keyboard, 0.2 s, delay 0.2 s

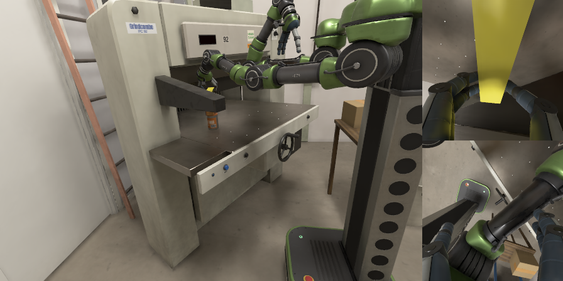R 378 -6 1069, -1 100 -1, -23 0 97, 126, tips 0 -75 146, 12 74 147, -12 74 147. L -29 171 1290, 15 84 52, -97 2 25, 34, tips 0 26 145, 12 -26 147, -12 -26 146. Camera 1314, -4 36 93, 99 11 0

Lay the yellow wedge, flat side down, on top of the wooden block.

L> thumb 0 18 5 index 0 -16 4 middle 0 -17 5
